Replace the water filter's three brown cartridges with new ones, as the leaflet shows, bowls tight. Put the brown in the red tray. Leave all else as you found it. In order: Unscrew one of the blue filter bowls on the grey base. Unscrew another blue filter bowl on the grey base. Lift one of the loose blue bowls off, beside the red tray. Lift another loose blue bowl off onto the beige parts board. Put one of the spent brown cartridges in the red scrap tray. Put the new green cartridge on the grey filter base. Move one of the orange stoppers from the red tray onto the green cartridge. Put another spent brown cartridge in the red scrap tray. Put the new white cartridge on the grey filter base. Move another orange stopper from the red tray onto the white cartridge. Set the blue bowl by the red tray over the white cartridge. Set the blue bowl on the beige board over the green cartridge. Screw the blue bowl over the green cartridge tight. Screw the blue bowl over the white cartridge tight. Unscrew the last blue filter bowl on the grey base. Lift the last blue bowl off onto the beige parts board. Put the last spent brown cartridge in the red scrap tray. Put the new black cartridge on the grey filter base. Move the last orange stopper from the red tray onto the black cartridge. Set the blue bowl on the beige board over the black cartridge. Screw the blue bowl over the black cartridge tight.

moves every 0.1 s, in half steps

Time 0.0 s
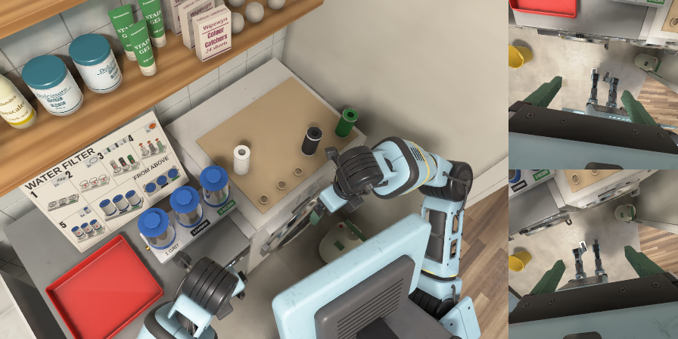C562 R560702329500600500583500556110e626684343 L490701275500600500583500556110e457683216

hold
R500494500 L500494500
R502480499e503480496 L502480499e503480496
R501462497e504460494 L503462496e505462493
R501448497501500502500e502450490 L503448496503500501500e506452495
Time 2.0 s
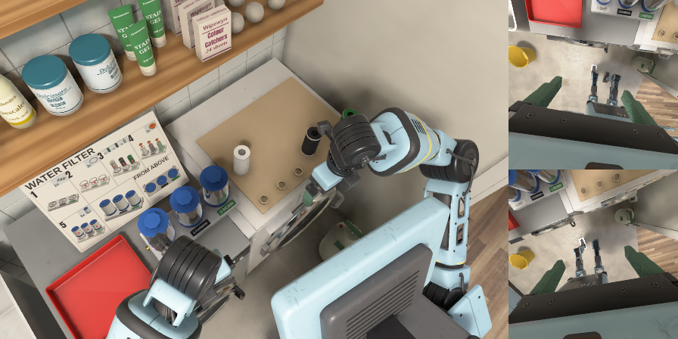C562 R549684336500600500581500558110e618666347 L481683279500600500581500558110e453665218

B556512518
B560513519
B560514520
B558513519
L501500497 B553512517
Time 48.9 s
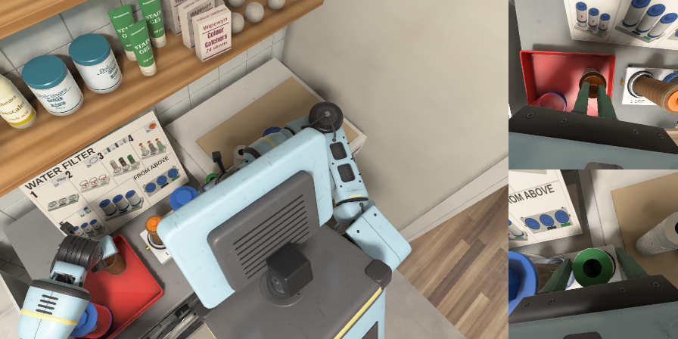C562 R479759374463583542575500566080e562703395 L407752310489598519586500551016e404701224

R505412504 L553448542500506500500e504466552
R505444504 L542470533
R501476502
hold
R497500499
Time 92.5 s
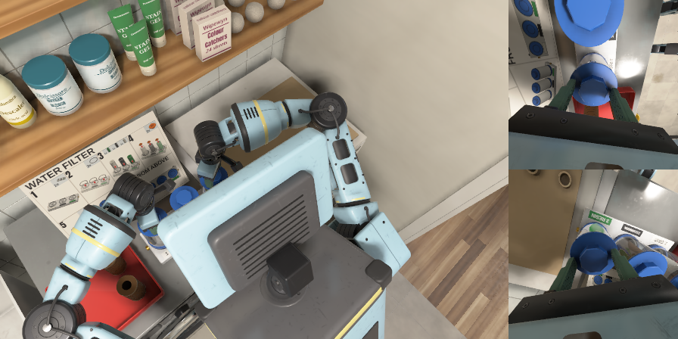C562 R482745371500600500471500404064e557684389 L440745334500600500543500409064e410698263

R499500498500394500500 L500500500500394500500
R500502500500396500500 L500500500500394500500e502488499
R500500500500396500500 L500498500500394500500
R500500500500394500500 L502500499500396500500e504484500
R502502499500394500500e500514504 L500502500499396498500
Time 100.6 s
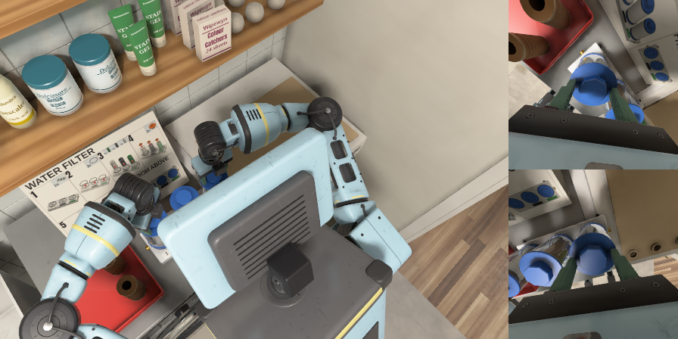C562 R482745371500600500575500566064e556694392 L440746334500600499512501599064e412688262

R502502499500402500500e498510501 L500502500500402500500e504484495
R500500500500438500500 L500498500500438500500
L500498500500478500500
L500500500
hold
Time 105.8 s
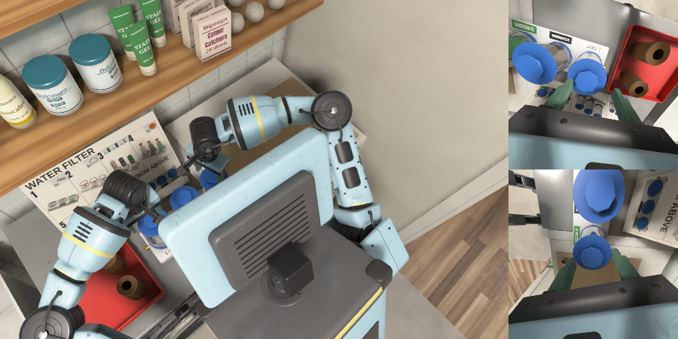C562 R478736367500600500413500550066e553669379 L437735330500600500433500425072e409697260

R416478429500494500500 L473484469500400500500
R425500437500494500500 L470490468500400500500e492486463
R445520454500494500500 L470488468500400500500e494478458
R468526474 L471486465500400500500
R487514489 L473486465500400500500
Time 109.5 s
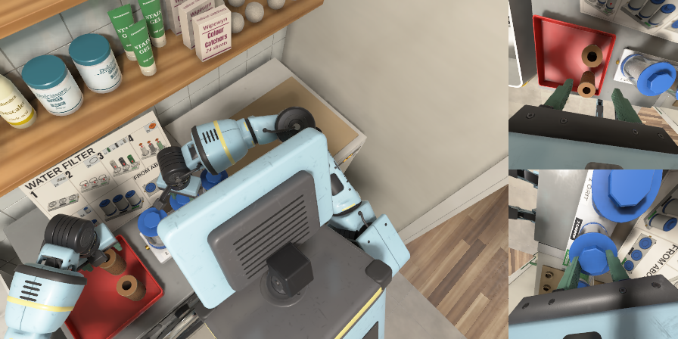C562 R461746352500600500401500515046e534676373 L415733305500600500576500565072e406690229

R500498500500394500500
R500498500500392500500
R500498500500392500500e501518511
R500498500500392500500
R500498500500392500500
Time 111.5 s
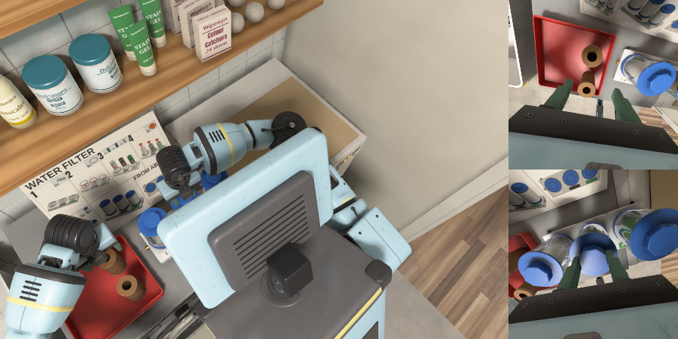C562 R461746352500600500581500558046e532697381 L415733305500600500576500565072e406690229

R500498500500394500500
R500498500500416500500
R500498500500458500500
hold
hold
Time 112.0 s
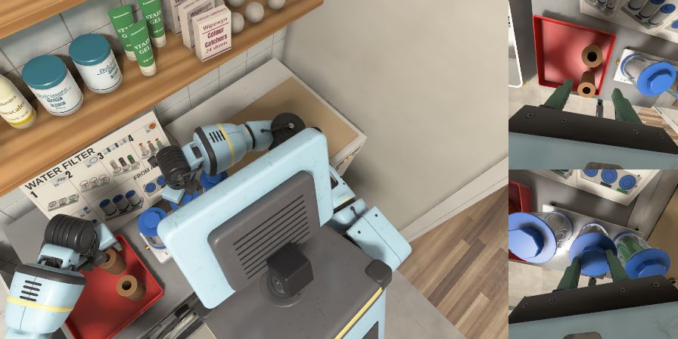C562 R461746352500600500536500593046e532699381 L415733305500600500576500565072e406690229

R501498502500500500518
hold
hold
hold
R499502498500508500500
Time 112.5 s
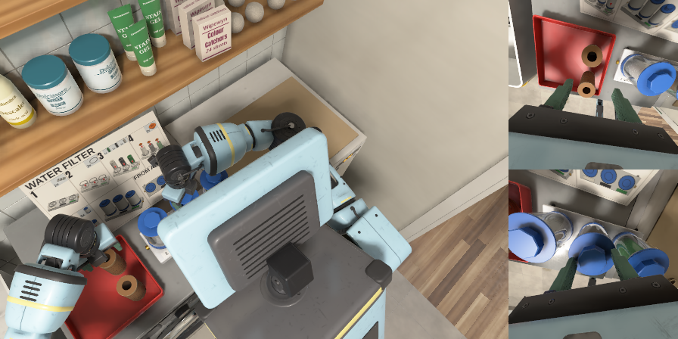C562 R461745353500600500537500593064e532698381 L415733305500600500576500565072e406690229

R499502498500544500500
R500500500500582500500
R498498501500600500500e503480496
R498500501500604500500
R500500500500606500500
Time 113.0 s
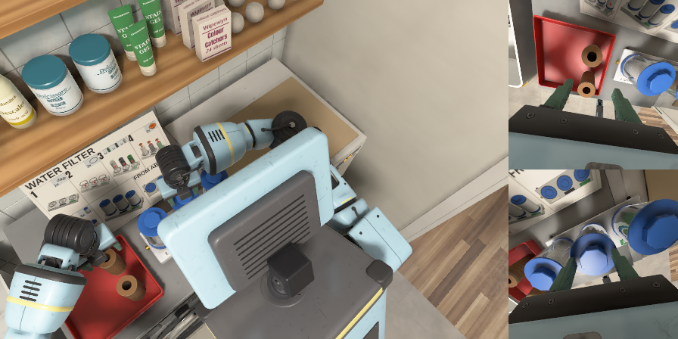C562 R461745352500600500592500539064e532695381 L415733305500600500576500565072e406690229

R500502500500606500500
R500498500500606500500
R500500500500606500500
R501500502500604500500e504480495
R500500500500604500500
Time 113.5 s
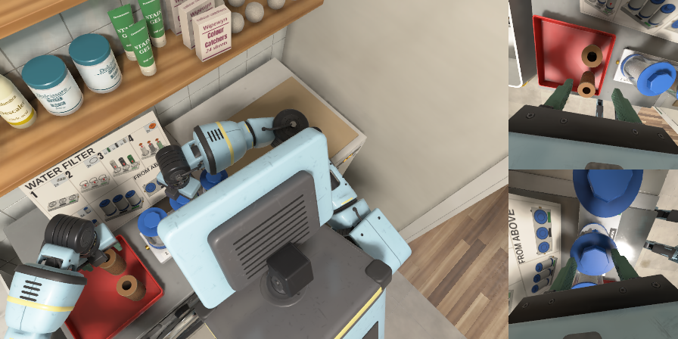C562 R461746353500600500584500445064e533692380 L415734305500600500576500565072e406690229

R500500500500606500500
R500498500500606500500
R500500500500604500500
R500500500500604500500
R500500500500606500500
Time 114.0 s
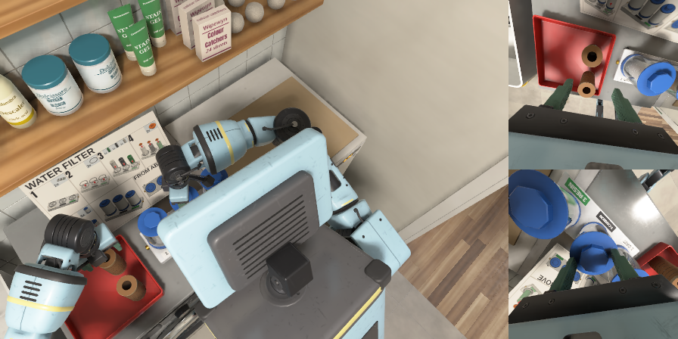C562 R461745353500600500501500400064e533688379 L415733305500600500576500565072e406691229

R500500500500606500500e505476493
R500498500500606500500
R500498500500604500500
R500502500500604500500
R500500500500606500500
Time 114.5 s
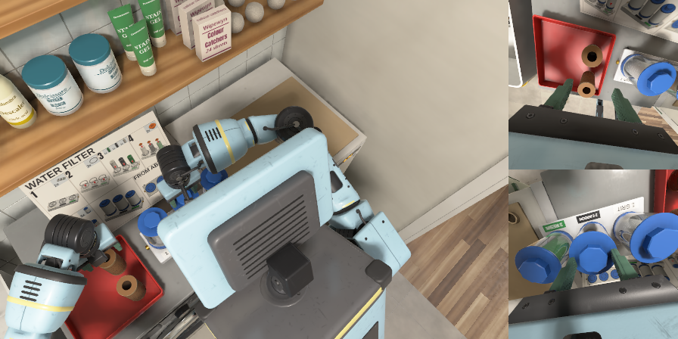C562 R461745353500600500417500444064e534683377 L415733305500600500576500565072e406690229

R500500500500606500500e497476486
R500500500500604500500
R500500500500604500500
R500500500500598500500
R500498500500562500500
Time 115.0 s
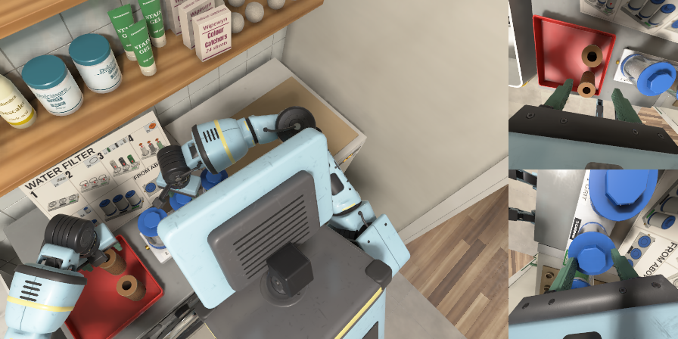C562 R461745353500600500405500532064e534677373 L415733305500600500576500565072e406690229

hold
R500500500500504500500
hold
hold
R500500500500498500460
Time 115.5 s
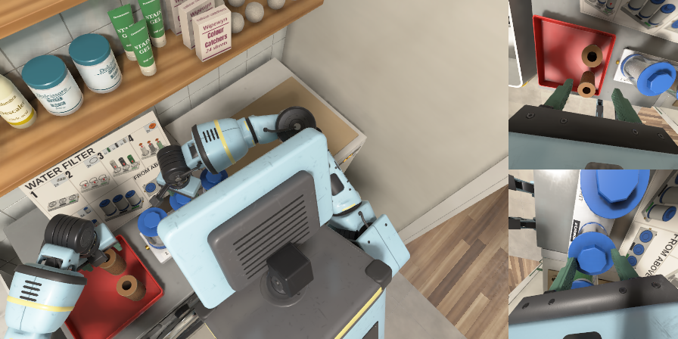C562 R461745353500600500407500537064e534676373 L415733305500600500576500565072e406690229

R500500500500498500460
R500500500500500500460
R498500501500500500460
R498500501500492500490
R498500501500456500490
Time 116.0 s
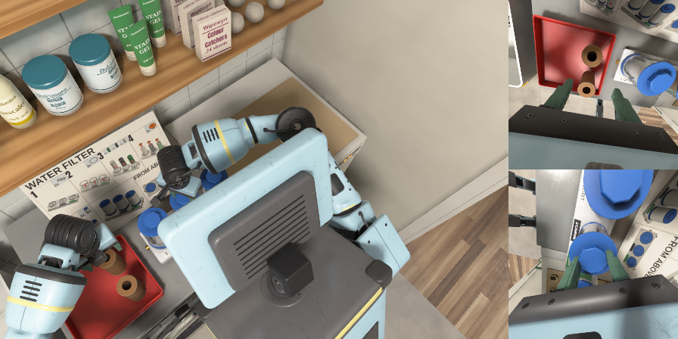C562 R461745352500600500405500530046e534676373 L415733305500600500576500565072e406690229

R498500501500416500490e499512507
R498500501500396500500
R498500501500392500500
R498500501500392500500
R498500501500392500500
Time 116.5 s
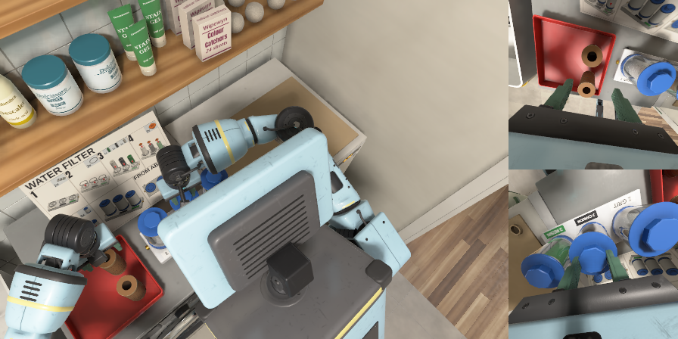C562 R461745352500600500421500439046e534682376 L415733305500600500576500565072e406690229

R498500501500392500500 L500500500
R498500501500392500500
R498500501500394500500e498514505
R499500503500392500500
R499500503500392500500
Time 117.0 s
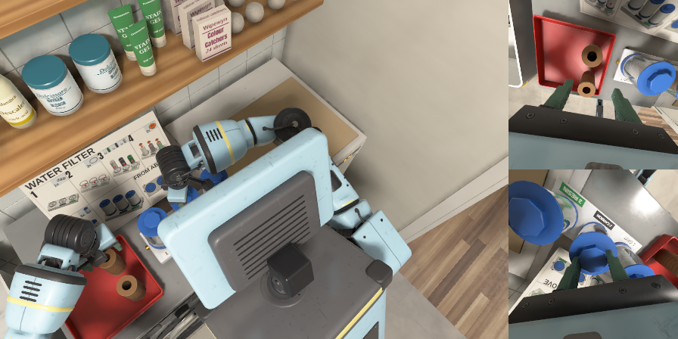C562 R461745352500600500509500400046e533687378 L415733305500600500576500565072e406690229

R499500503500392500500
R499500503500394500500
R499500503500394500500
R499500503500392500500
R499498503500392500500e499510503
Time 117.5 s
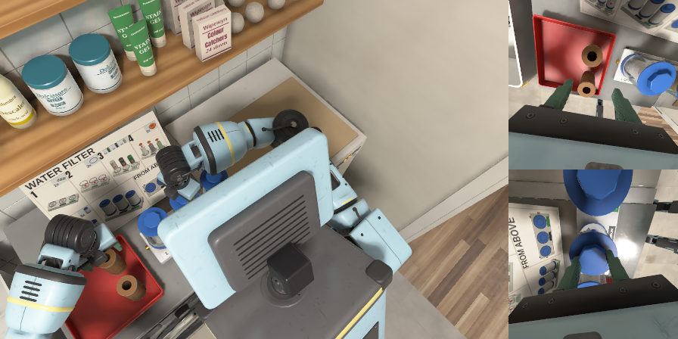C562 R461745352500600500584500445046e533692380 L415733305500600500576500565072e406690229

R497500504500392500500
R497500504500392500500
R497500504500394500500
R497500504500394500500
R497500504500392500500
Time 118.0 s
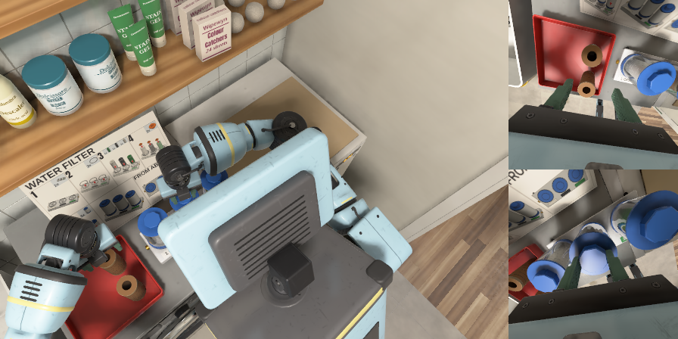C562 R461745352500600500587500550046e532696381 L415733305500600500576500565072e406690229

R497500504500392500500e501506502
R497500504500392500500
R497500504500400500500
R497500504500438500500
R497500504500478500500
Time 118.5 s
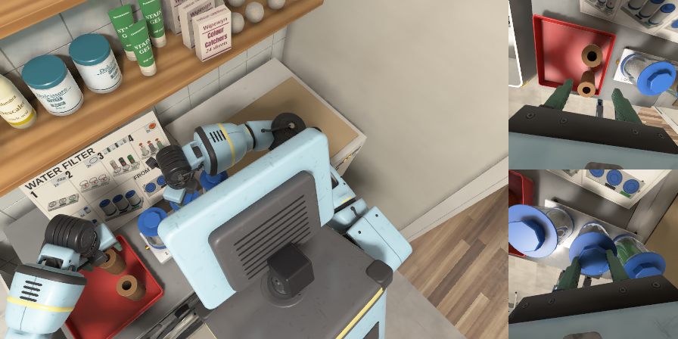C562 R461745352500600500527500596046e532698381 L415733305500600500576500565072e406690229

R497500504500496500500
hold
hold
R497500504500502500518
hold
hold
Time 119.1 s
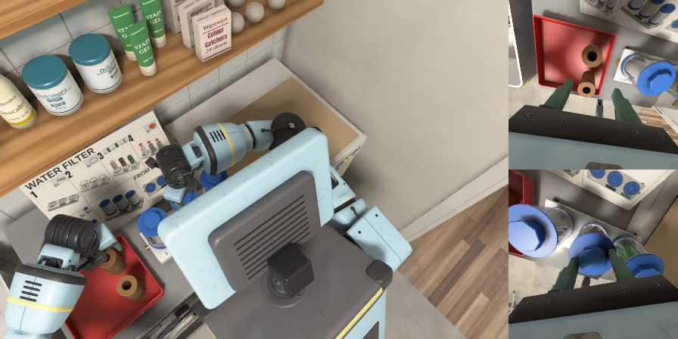C562 R461745353500600500526500597063e532698381 L415733305500600500576500565072e406690229

hold
R501500497500508500500
R499500498500544500500
R500500500500582500500
R500500500500600500500
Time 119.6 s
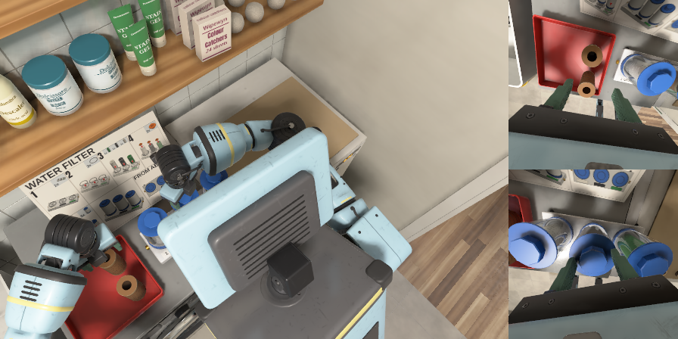C562 R461745353500600500555500584064e532698381 L415733305500600500576500565072e406690229

R500498500500604500500e504484498
R500498500500606500500
R500500500500606500500
R500500500500606500500
R500500500500606500500e504482495
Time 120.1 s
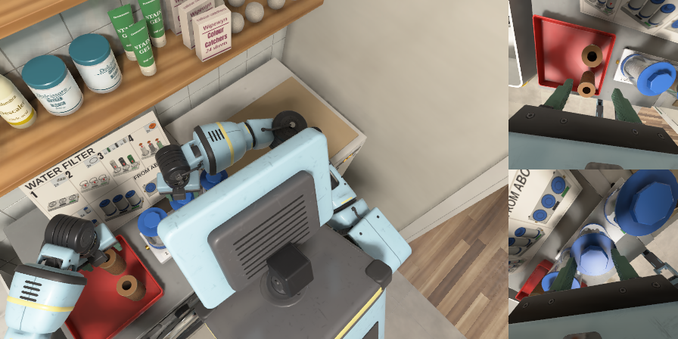C562 R461745353500600500600500501064e532695380 L415733305500600500576500565072e406690229

R500500500500604500500
R500500500500604500500
R500500500500606500500
R500500500500606500500
R500500500501604502500e504480495
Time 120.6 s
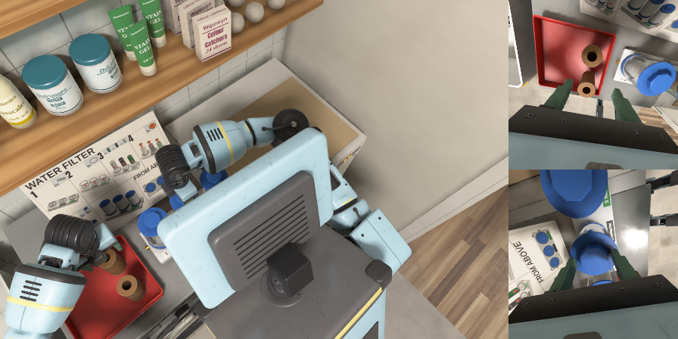C562 R461745353500600500556500417064e533690379 L415733305500600500576500565072e406690229

R500500500501604502500
R500500500500606500500
R500500500500606500500
R500500500500604500500e502476490
R500500500500604500500
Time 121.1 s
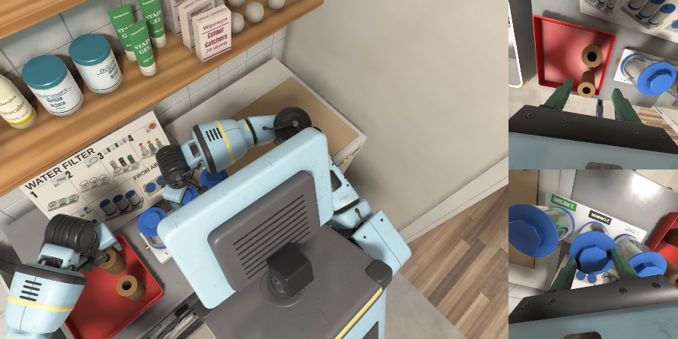C562 R461745353500600500463500407064e533685377 L415733305500600500576500565072e406690229

R500500500500606500500
R500500500500606500500
R500500500500606500500
R500500500500604500500
R500500500500604500500e502474486
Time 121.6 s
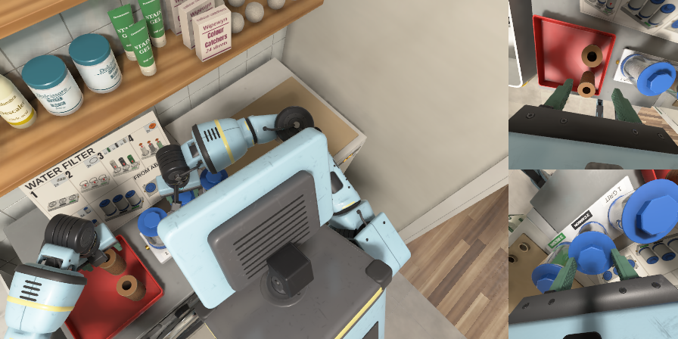C562 R461745353500600500402500479064e534680375 L415733305500600500576500565072e406690229

R500498500500598500500
R500498500500562500500
R500500500500522500500
hold
hold
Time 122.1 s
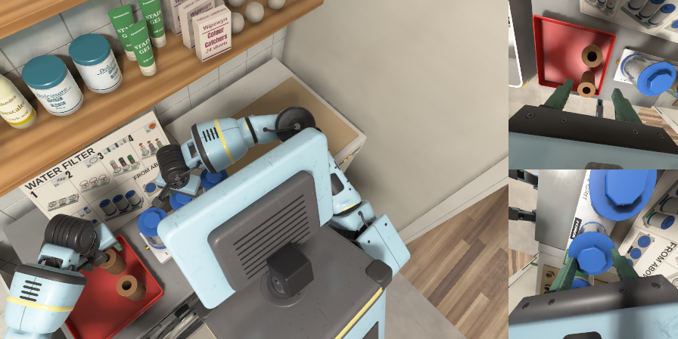C562 R461745353500600500404500526064e534676373 L415733305500600500576500565072e406690229

R500500500500500500460
R500500500500500500460
R500500500500500500460
R498500501501500502490
R498500501501492502490
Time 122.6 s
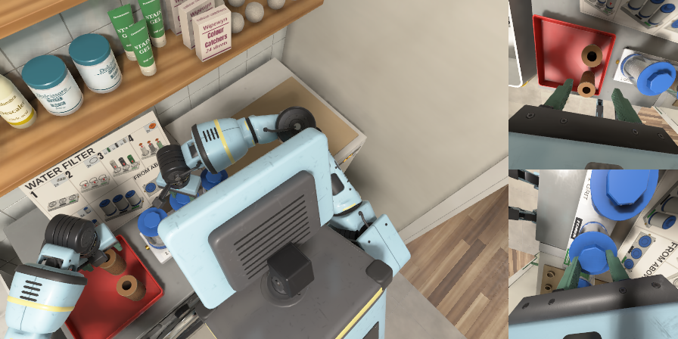C562 R461745353500600500404500526046e534676373 L415733305500600500576500565072e406690229

R497500499501456502490
R497500499501416502500
R498500501500396500500
R498500501500392500500
R498500501498392501500
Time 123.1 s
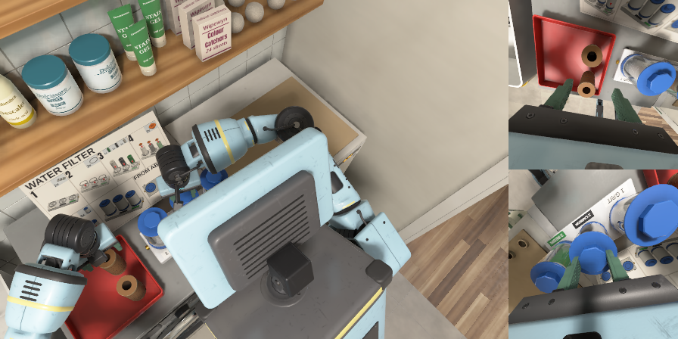C562 R461745353500600500410500456046e534681376 L415733305500600500576500565072e406690229

R498500501498392501500e500518509
R500500500498392501500
R500500500498392501500
R501500502500392500500
R501500502500392500500
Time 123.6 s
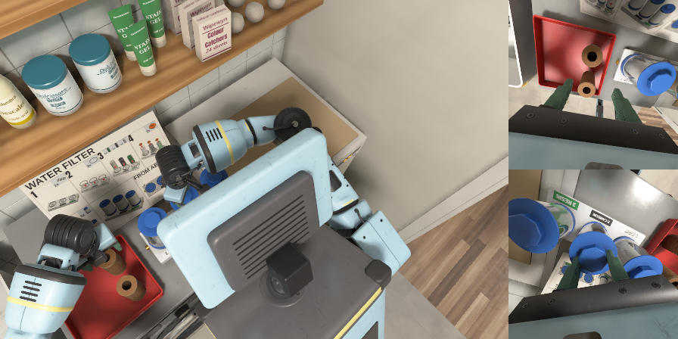C562 R461744352500600500489500401046e533687378 L415733305500600500576500565072e406690229

R501500502500392500500
R499500503500394500500e497512504
R499500503499394498500
R500500504499392498500
R500500504499392498500
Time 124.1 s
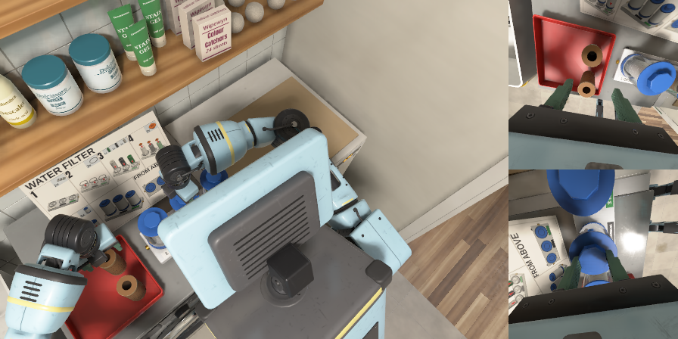C562 R461744352500600500578500437046e533691380 L415733305500600500576500565072e406690229

R500500504499392498500
R500500504500394500500
R498500505500394500500e496508502
R498500505502392499500
R497500504502392499500
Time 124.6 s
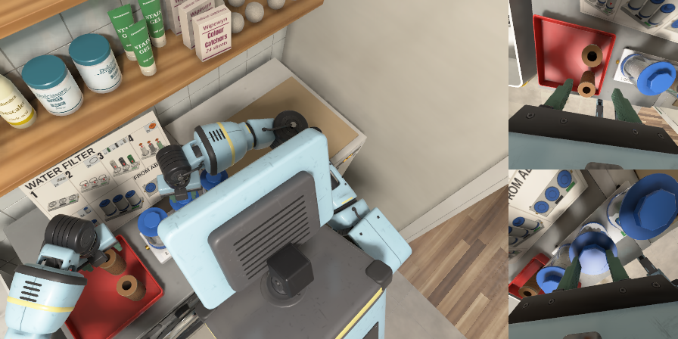C562 R461744352500600500595500532046e533695381 L415733305500600500576500565072e406690229

R497500504502394499500
R497500504502394499500
R497500504502392499500
R497500504502398499500
R497500504502436499500
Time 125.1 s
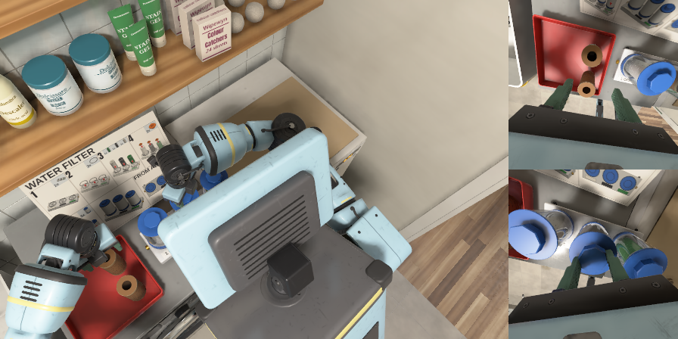C562 R461744352500600500534500594046e532699381 L415733305500600500576500565072e406690229

hold
hold
hold
R496500502502500499518
hold
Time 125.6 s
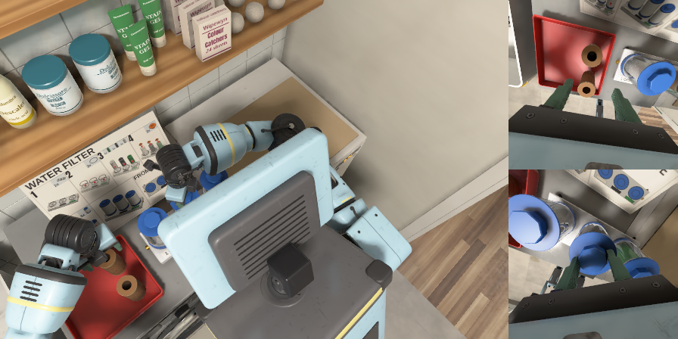C562 R461744353500600500516500599057e532700381 L415733305500600500576500565072e406690229

R496500502
hold
R502500499500524500500e502490499
R502500499500566500500
R500500500500596500500
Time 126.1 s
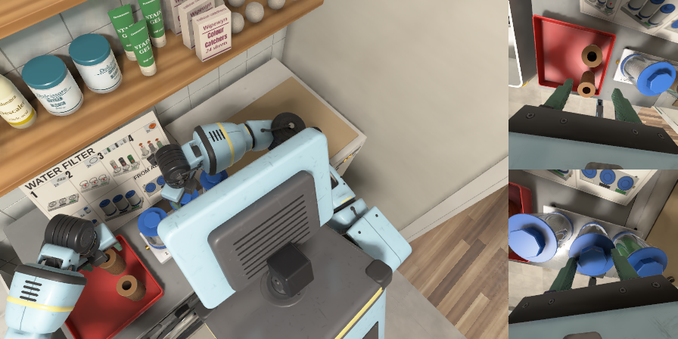C562 R461744353500600500546500589064e532698381 L415733305500600500576500565072e406690229

R500500500500604500500
R500500500500604500500
R500500500500606500500e504484498
R500500500500606500500
R500498500501604502500
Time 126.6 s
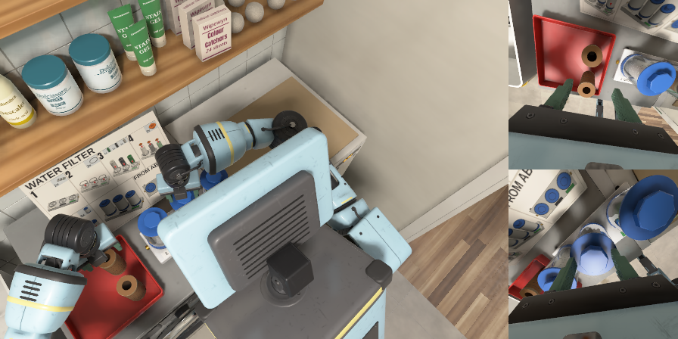C562 R461744353500600500599500512064e532695380 L415733305500600500576500565072e406690229

R500500500500604500500
R500500500500606500500
R500500500500606500500e502480495
R500500500500606500500
R499500498500606500500
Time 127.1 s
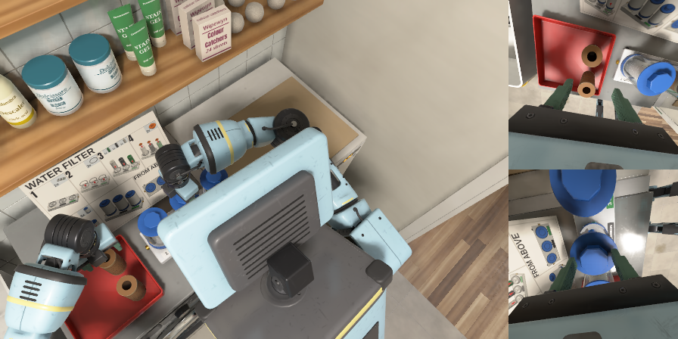C562 R461744353500600500572500430064e533691379 L415733305500600500576500565072e406690229

R500500500500604500500
R500500500501604502500
R500500500500606500500e504480494
R500500500500606500500
R500500500500606500500
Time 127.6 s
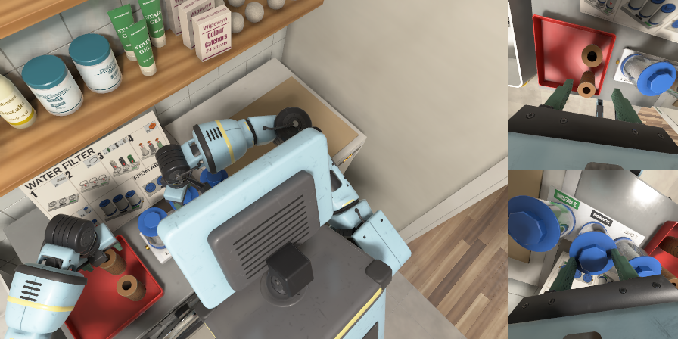C562 R461744353500600500472500404064e533686378 L415733305500600500576500565072e406690229

R500500500500604500500
R500500500500604500500
R500498500500604500500e503472487
R500498500500606500500
R500500500500606500500
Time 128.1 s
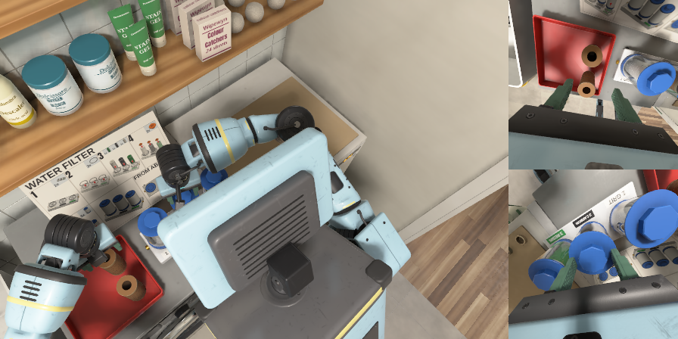C562 R461744353500600500405500470064e534680375 L415733305500600500576500565072e406690229

R500502500500604500500
R500500500500582500500
R500500500500540500500
R500500500500510500500
hold
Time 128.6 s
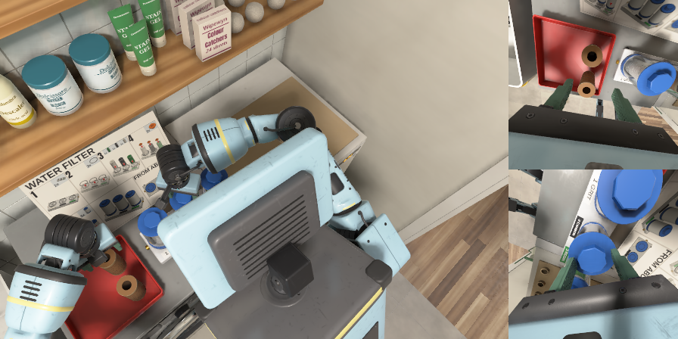C562 R461744353500600500401500516064e534677374 L415733305500600500576500565072e406690229

hold
hold
R500500500500500500460
R500500500500500500460
R500500500500500500460
R498500501500500500460
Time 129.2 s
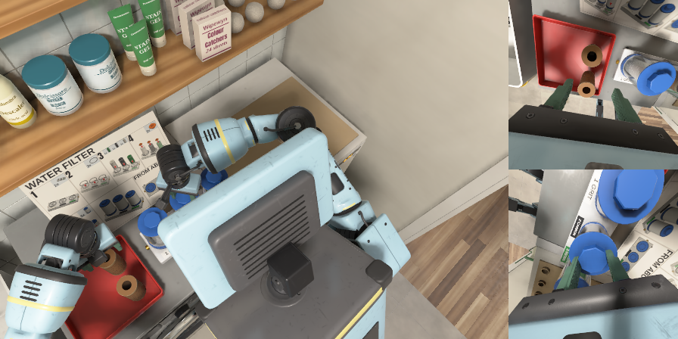C562 R461744352500600500401500516046e534677374 L415733305500600500576500565072e406690229

R498498501500492500490
R498498501500456500490
R498498501500416500490
R498498501500394500500
R498498501500390500500
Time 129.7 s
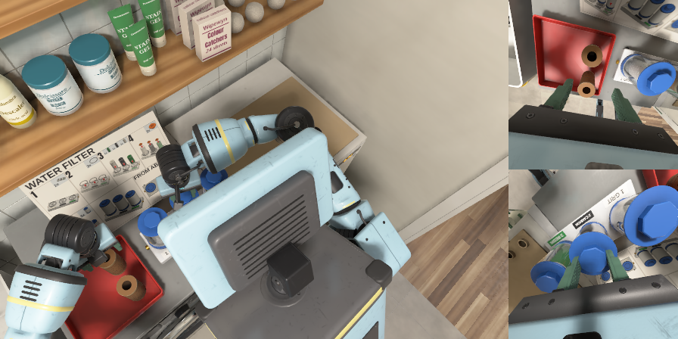C562 R461744352500600500411500455046e534681376 L415733305500600500576500565072e406690229

R498498501500392500500e500518509
R498498501500394500500
R498498501500392500500
R499498503500392500500
R499498503500392500500
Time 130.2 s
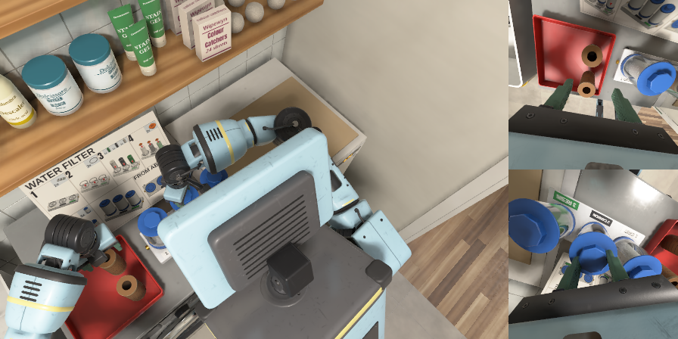C562 R461744352500600500489500401046e533687378 L415733305500600500576500565072e406690229

R499498503500392500500e501514506
R499498503500392500500
R499498503500394500500
R499498503500394500500
R499498503500392500500
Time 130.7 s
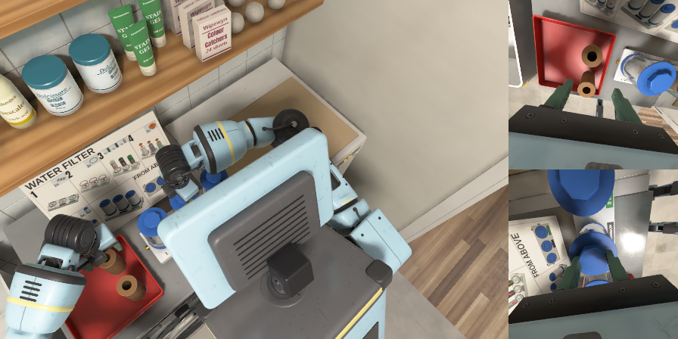C562 R461744352500600500578500438046e533691380 L415733305500600500576500565072e406690229

R499498503500392500500e499510503
R499498503500392500500
R499498503500392500500
R497498504500394500500
R497498504500394500500
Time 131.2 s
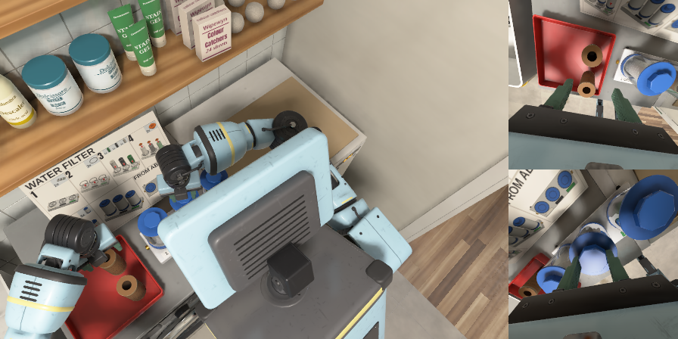C562 R461744352500600500595500532046e532695381 L415733305500600500576500565072e406690229

R497498504500392500500
R497498504500392500500e501506502
R497498504500392500500
R497498504500392500500
R497496504500400500500
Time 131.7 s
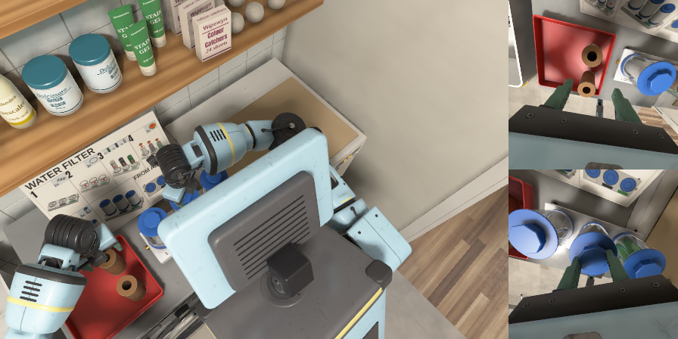C562 R461744352500600500524500597046e532698381 L415733305500600500576500565072e406690229

R496490502500438500500
R498484501503478501500
hold
R501494497
hold
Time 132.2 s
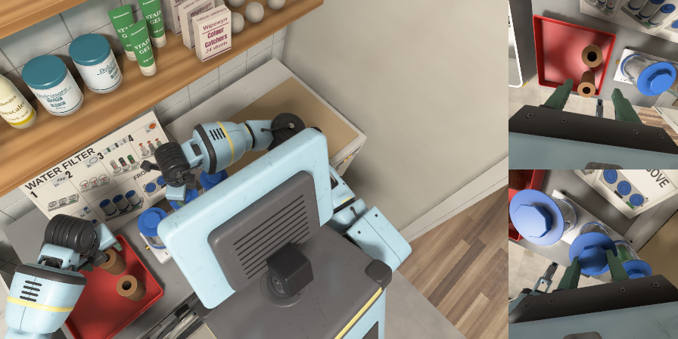C562 R461742353500600500506500600046e531698381 L415733305500600500576500565072e406690229

hold
R500472500
R500444500
R500418500
R500404500
